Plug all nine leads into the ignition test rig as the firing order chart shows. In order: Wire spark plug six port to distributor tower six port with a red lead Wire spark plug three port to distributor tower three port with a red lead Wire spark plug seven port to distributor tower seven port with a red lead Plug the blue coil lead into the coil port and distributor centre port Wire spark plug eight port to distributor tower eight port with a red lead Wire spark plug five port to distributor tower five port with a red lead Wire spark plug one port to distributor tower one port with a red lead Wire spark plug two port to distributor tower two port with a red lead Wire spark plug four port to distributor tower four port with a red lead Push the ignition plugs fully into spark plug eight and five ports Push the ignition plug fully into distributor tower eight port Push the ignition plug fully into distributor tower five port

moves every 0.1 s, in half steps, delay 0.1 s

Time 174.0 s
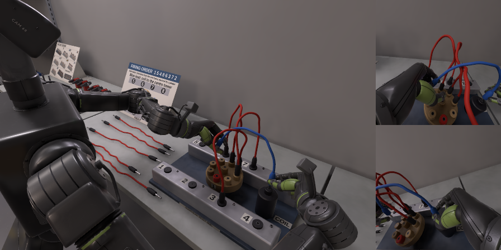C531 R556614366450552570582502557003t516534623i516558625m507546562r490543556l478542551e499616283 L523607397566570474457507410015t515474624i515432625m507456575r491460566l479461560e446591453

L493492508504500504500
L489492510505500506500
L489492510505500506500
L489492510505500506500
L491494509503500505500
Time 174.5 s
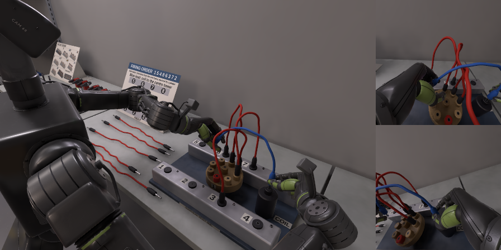C531 R556614366450552570582502557003t516534623i516558625m507546562r490543556l478542551e499616283 L521606399563574477456508410015t515474624i515432625m507456575r491460566l479461560e446589453

L494496505502500504500
hold
hold
hold
hold
L496496502503500501500
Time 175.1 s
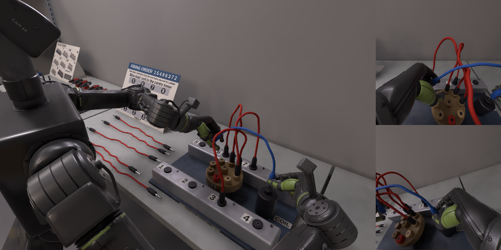C531 R556614366450552570582502557003t516534623i516558625m507546562r490543556l478542551e499616283 L520605400561576478456509410015t515474624i515432625m507456575r491460566l479461560e446588454

L496494504504500504500
L494494505507500505500
L494492505508500507500
L493492508510500511500
L493490508512500510500
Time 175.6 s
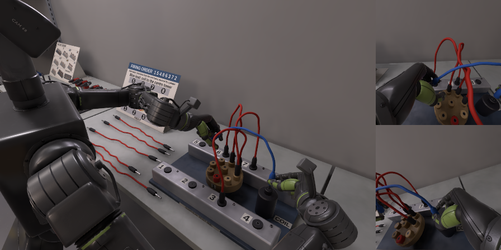C531 R556614366450552570582502557003t516534623i516558625m507546562r490543556l478542551e499616283 L519604401557580481456511411015t515474624i515432625m507456575r491460566l479461560e447586453

L493492508512500510500e509470496
L492492506511500508500e509464496
L494494505508500507500e504470500
Rt501539478i508460474 L497496504504500504500e503476501
hold
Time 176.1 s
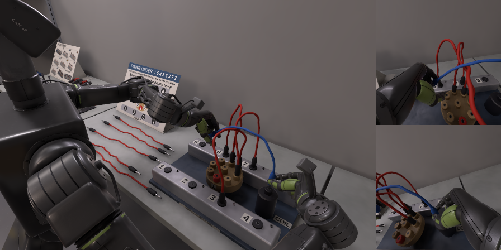C531 R556614365450552570582502557003t516534623i516558625m507546562r490543556l478542551e499616283 L518603403550586490454516412015t515474624i515432625m507456575r491460566l479461560e449577453

hold
hold
hold
hold
L495492503t500504500i500496500
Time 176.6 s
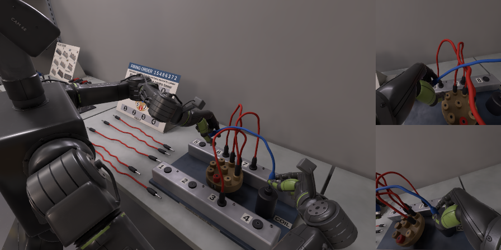C531 R556614365450552570582502557002t515534623i517558625m507546562r490543556l478542551e499616283 L518603403550586490454516412015t515474624i515432625m507456575r491460566l479461560e449577453

L491488504e498482505
L487482506e497472508
L485478505e498468505
L483474506e497462508
L482470504e496452504
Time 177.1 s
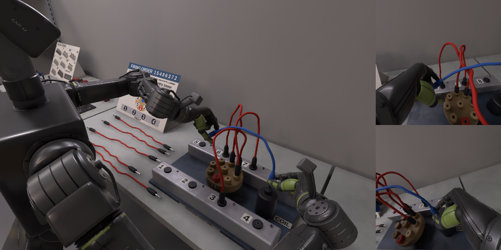C531 R556614365450552570582502557002t515534623i517558625m507546562r490543556l478542551e499617283 L516600404550586490455516412021t515478624i515428625m507456575r491460566l479461560e448572455

L483470506e491446509
L481474507e491452504
L481470507e487450506
Rt503538479i508460474 L484470508e487450504
L485474510e487460504
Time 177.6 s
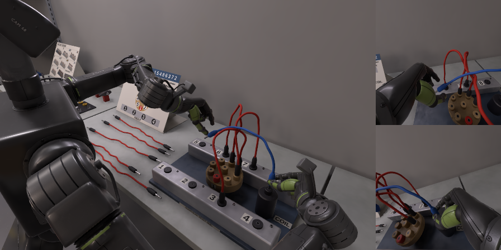C531 R556614365450552569582502557002t515535623i517558625m507546562r490543556l478542551e499616283 L512592405550586490455516412021t515478624i515428625m507456575r491460566l479461560e445559457

L486478507e488466504
L490486503e493474499
L494492501e496482497
hold
L498496501
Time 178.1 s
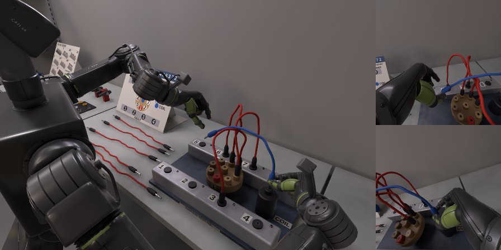C531 R556614365450552569582502557002t515534623i516558625m507546562r490543556l478542551e499616283 L509588407550586490455516412021t515478624i515428625m507456575r491460566l479461560e442550458

hold
hold
L498500501502502504500
L501502502504502507500
L507504501507502510500
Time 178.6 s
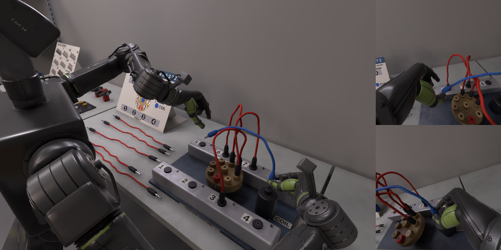C531 R556614365450552569582502557002t515534623i516558625m507546562r490543556l478542551e499616283 L509588407548587491454516413021t515478624i515428625m507456575r491460566l479461560e442550458

L510506502510504515500
L512508501509506518500
L512508501509506518500
L511508504512506519500
Rt504539479 L511508504512506519500t500497500i500503500m499500500
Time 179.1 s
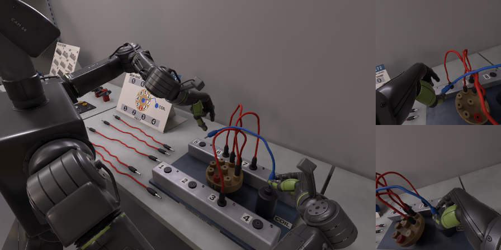C531 R556614365450552569582502557002t515534623i516558625m507546562r490543556l478542551e499616283 L512590407533594497447516417021t515478624i515428625m507456575r491460566l479461560e444549455

L510510502508506516500t500490499i501508499m499500499l500500499
L509512500506506513500t500498500i500503500m499500500l501500500
L505518502506502508500t501489498i502510498m500500499r500499499l500500499
L505522502t500503501i500498501m500500501r500499501l500500501
L504522500e504506496
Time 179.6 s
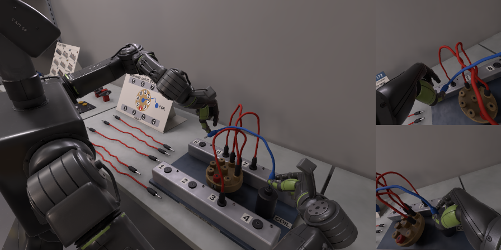C531 R556614365450552569582502557002t515534623i516558625m507546562r490543556l478542551e499616283 L515595408521598503442515420009t516470623i516436624m506457574r491460565l479461559e447549451

L503520501
L501516502t500503500i499498500
L501510502
hold
hold
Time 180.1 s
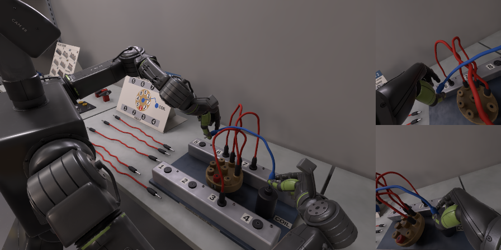C531 R556614365450552569582502557002t515534623i516558625m507546562r490543556l478542551e499616283 L516600408522598503442515420017t515475624i515431625m506456575r491459566l479461560e448551450

L497498499
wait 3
L496498502
L497500504t500495500i500504500
L497500504
L496500504t500495500i500505500
Lt500496500i500505500
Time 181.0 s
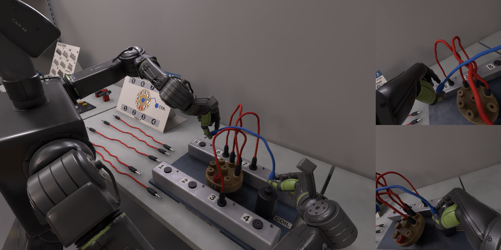C531 R556614365450552569582502557002t515534623i516558625m507546562r490543556l478542551e499616283 L516600408522598503442515420011t515472624i515434625m506456575r491459566l479461560e448551450

Lt500497500i500505500
L496498500t500497500i500505500
Lt500496500i501505500
Lt500493498i501508498m500500499r500500499l500500499
Lt502476491i504523490m500500497r499500497l500500497
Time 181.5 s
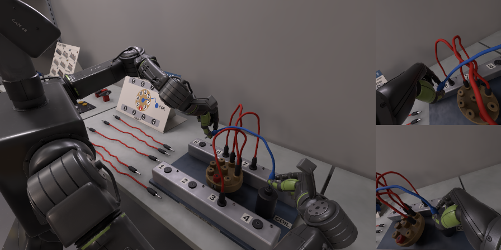C531 R556614365450552569582502557002t515534623i516558625m507546562r490543556l478542551e499616283 L516600408522598503442515420005t515468625i516439626m506456575r491459566l479461560e448551451

Lt505462481i508536479l501500497
Lt506459477i509539475m500500497r500500497
Lt506458476i509540474m500500497r500500497l501499497
Lm500500497
Lt506459477m500500497r500500497
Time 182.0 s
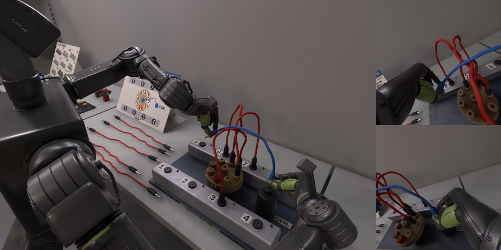C531 R556614365450552569582502557002t515534623i516558625m507546562r490543556l478542551e499616283 L516600408522598503442515420002t515465623i516440625m506456570r490459562l479460555e448551451

Lt506460478m500500497r500500497l500500498
hold
L499498498496502497500m500500497r500499497l500500498
L500500496493502495500
L500502491488500488500m500500497r500499498l500499498
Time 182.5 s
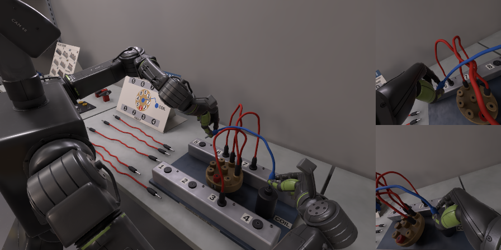C531 R556614365450552569582502557002t515534623i516558625m507546562r490543556l478542551e499616283 L516600408523597501442514420002t515465623i516440625m506456566r490459558l479460553e448552451

L500502487483500484500
L502502486481500480500
L504500485479500479500m500499498r499499499l500499499
Rt505539479 L503502483479500479500
L503502483480500478500e494520514
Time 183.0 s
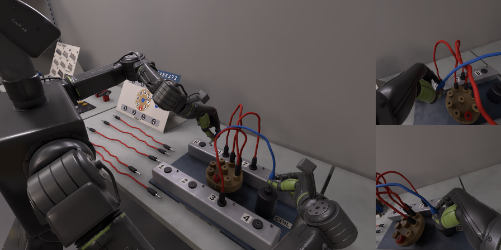C531 R556614365450552569582502557002t515534623i516558625m507546562r490543556l478542551e499616283 L518601403538591485444510418002t515465623i516440625m506455563r490458556l478458551e446557455

L503504483480500478500e495520512
L505506484480500481500
L505510484480500481500
L505508484481500480500
L505510484482500482500
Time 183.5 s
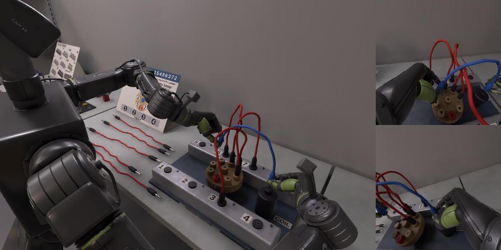C531 R556614365450552569582502557002t516534623i516558625m507546562r490543556l478542551e499616283 L520602398555578469445505416002t515465623i516440625m506455563r490458556l478458551e445564459

L507512483482500482500
Re502500504 L505514484485500483500e502530499
L505514487487500487500
L505514488491500491500
L505514491496500496500e505530491
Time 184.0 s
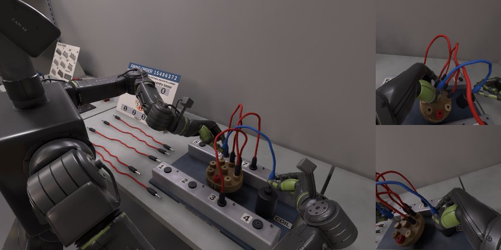C531 R556614365450552569582502557002t516534623i516558625m507546562r490543556l478542551e499616283 L523606393565564459446501416002t515465623i516440625m506455563r490458556l478458551e444573459

L502508495e503530492
L501504497e500528496
L500502500
hold
hold
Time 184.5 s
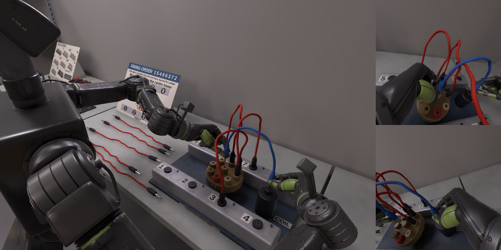C531 R556614365450552569582502557002t516534623i516558625m507546562r490543556l478542551e499616283 L524608392566563458446500416002t515465623i516440625m506455563r490458556l478458551e445580458

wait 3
L498500501499500498500
L497502499498500496500
L496506500495500494500
L496508500494500492500e492532502
L496506500496500493500e493536499
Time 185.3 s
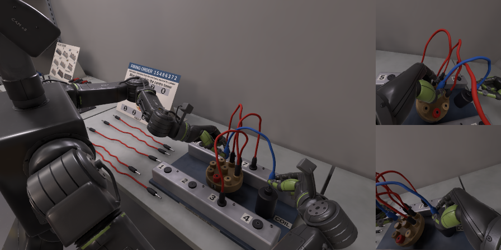C531 R556614365450552570582502557002t516534623i516558625m507546562r490543556l478542551e499616283 L524609392568559457446500416002t515465623i516440625m506455563r490458556l478458551e443583459

L498504501497500495500e493532499
L498500501
hold
hold
hold
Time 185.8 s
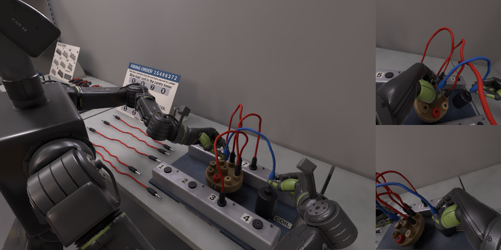C531 R556614365450552570582502557002t516534623i516558625m507546562r490543556l478542551e499616283 L524610392570557456446500416002t515465623i516440625m506455563r490458556l478458551e442587459

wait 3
L498500501
L498504501
L498506501
L496510502
L496514502
L498514501t507461478i510542473r500499500
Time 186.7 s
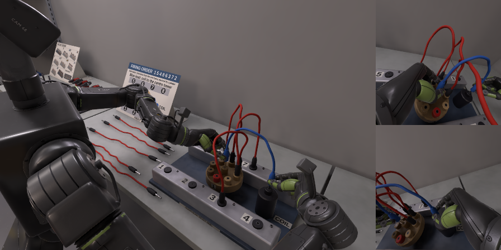C531 R556614365450552570582502557002t516534623i516558625m507546562r490543556l478542551e499616283 L524612392569557456446500416002t515465623i516440625m506455563r490458556l478458551e442589459

L497512499e497520495
hold
hold
hold
R496498502 L497506499
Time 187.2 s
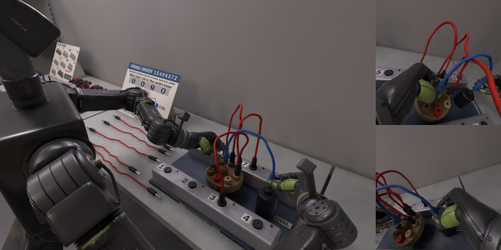C531 R556614365450552569582502557002t516534623i516558625m507546562r490543556l478542551e499616283 L524614392570556456446501416002t516465623i516440625m506455563r490457556l478458551e441592458

L497510499
R495500503501500497500 L497518499498500501500
R495502503 L497522499
R495502503502500499500 L496528500
L496536497e494530492
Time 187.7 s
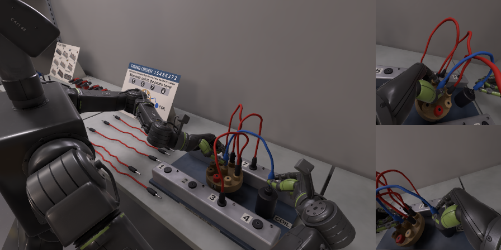C531 R555614366451552570582500557002t516535623i516558625m507546562r490543556l478542551e498617283 L524617392571555455446501416002t518465624i516440625m506455563r490457556l478458551e440594458

R497504504500500500500 L496540497t504460477i509541474e491538491
R497506504 L496534497e491534491
R496510502 L497528499e493522495
R497518504
R497526504 L499520498
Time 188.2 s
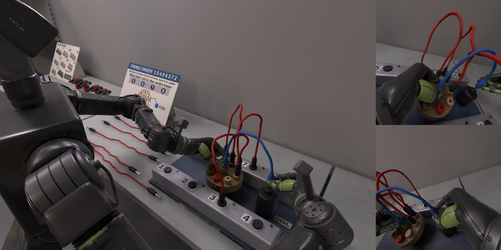C531 R555615366452552571582499557002t516535623i516558625m507546562r490543556l478542551e497618283 L524619392571554455446502416002t519464623i517440625m506455563r490457556l478458551e439599457

R499530503 L499514498
R497534504 L499508498
R496536504 L499504498
R496530504 L499502498
L497500499
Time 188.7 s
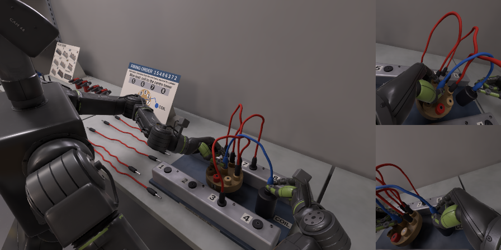C531 R556619365452551571582499557002t518534623i517558625m507546562r490543556l478542551e496619283 L524619392570556456446501416002t517464623i516440625m506455563r490457556l478458551e439599457

R496512506t503540478i508461475
R496504506
R496498504
R496492504
R496492504
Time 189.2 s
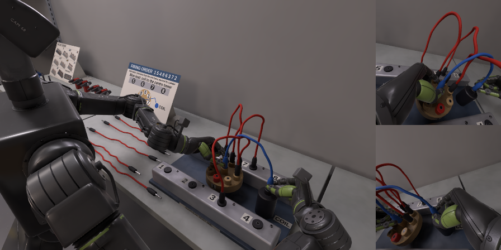C531 R555619365451552570582500557002t516534623i516558625m507546562r490543556l478542551e497619283 L524619392570556456446501416002t517464623i516440625m506455563r490457556l478458551e439599457

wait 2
L497500499
L497498499
L497494499
L497492499
Rt507540477 L497490499
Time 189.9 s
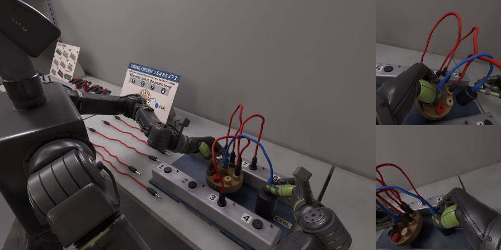C531 R555618365451552570582500557002t516534623i516558625m507546562r490543556l478542551e497619283 L524619392570556456446500416002t516464623i516440625m506455563r490457556l478458551e439599457

hold
L496490500
hold
Lt508461477
L496492502
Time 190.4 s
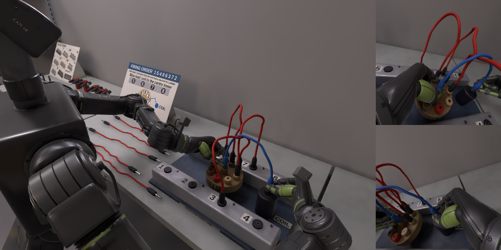C531 R555618365451552570582501557002t516534623i516558625m507546562r490543556l478542551e497619283 L524618391569557455446500416002t514464623i515439625m506455563r490457556l478458551e439598457

hold
R496498504 L496498502
R497506504 L497506504
R497514504 L497516504
R497520504 L496524502t509461477e499506498
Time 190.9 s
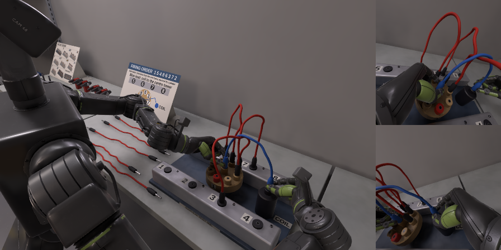C531 R555619365451552570582500557002t517534623i516558625m507546562r490543556l478542551e496619283 L524618392570556455446500416002t515464623i516439625m506455563r490457556l478458551e439599457

R497522504 L498526501
R496524506t503531486i506469483 L500526500t504470485i506534483
R496522506t500511497i501489496 L500524500t500489496i501512496
R496518506t499499500i500501500 L500520500t498501500i499499500
R495510509t499497500i500503500 L500514500t498503500i499497500
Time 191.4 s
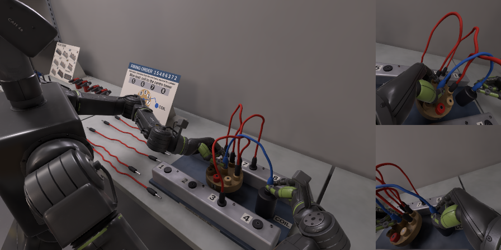C531 R556619365452551571582498557003t519534624i516558625m507546562r490543556l478542551e496620284 L524619392571554455446502416002t519464623i517439625m506455563r490457556l478458551e439599457

R495498509t498496499i500505500 L498504501t498505500i500495500
R498480501t497495500i499507500m500499505r500498504l501498502 L492486506t498507501i500495500m500501505r500502503l501502504
R500470491t497496500m500498507r500499504l501497504 L483472511t498507501i500497500m500501504r500503504l500501503
R506460481499500498500t497498501m499499506r500498507l501498504 L473464513501500502500t498504501i499500500m500502508r500502506l501502506
R513454471498500496500t498500501m499501504r500500504 L469458518m500501506l500501503e493472521
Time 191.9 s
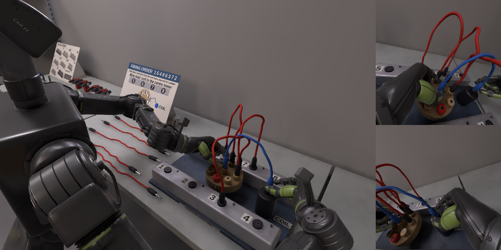C531 R556618365451552570582500557013t517527624i516565625m507544566r490542559l478540553e497618283 L523618393570556455446500416013t517472624i516433625m506456566r490459559l478460553e438599458

R522444467495498494500m499501503r500500504l500500502 L466448521503500505500t499499500m500500505l500500503e495460525
R526430467491498491500m500500502r500500502 L464434522507500510500m500499503r500500502l500500502e500450522
R528418466488498488500m500500502r500500502l500500502 L460422527512502516500m500500502r500500502e502436521
R531410463483498484500m500500502 L457410530514502520500m500500502r500500502e500424522
R532408460480496481500m500500502r500499502l500500502 L453408532514502520500r500500502l501500501e496420520
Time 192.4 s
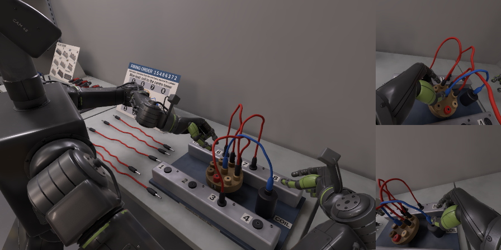C531 R564599355455561565581498558014t515527625i515567625m506544571r490541564l478540557e507603281 L513600400564565459446501416012t515473624i515433625m507457573r490460564l478460558e437582466

R532408457480496481500 L453408532515502522500e497420513
R531414458480496483500m500500501 L455416531515502522500
R528420462483498484500m500499501l501500501 L458422528514502520500l500501501e488418508
R518440473488498488500 L468440520510500515500e481418512
R510460484491498491500 L478460513506500508500e482434504
